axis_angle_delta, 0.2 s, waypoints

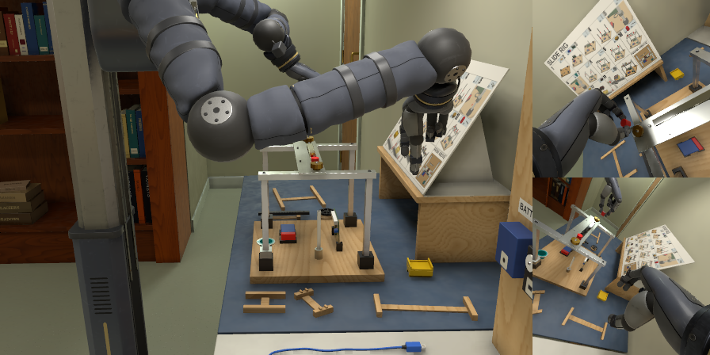R 508 -271 1123, 3 14 -99, 17 97 14, 56, tips 15 11 125, 24 82 126, 7 82 125, -10 40 66, -21 39 59. L 383 112 1117, 0 0 -100, -100 -1 0, 4, tips 15 -32 125, 16 -58 126, 6 -44 67, -10 -42 60, -21 -41 54. Base. Camera 251 -1112 1362, 1 95 -30, 100 -2 -2

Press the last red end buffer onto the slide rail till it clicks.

right position: 0.0 0.0 0.1; gripper: 5.7; thumb: 0.0 0.1 0.0; index: 0.0 0.0 0.0; middle: 0.0 0.0 0.0; ring: 0.0 0.0 0.0; little: 0.0 0.0 -0.1
left position: -0.2 -1.1 -0.3; rotation: 0.00 0.01 1.00 7.0; gripper: 0.0; thumb: 0.1 -0.7 -0.2; index: 0.1 0.8 -0.2; middle: 0.0 0.0 0.0; ring: 0.0 0.0 0.0; little: 0.0 0.0 0.0
base: 0.0 0.0 0.0
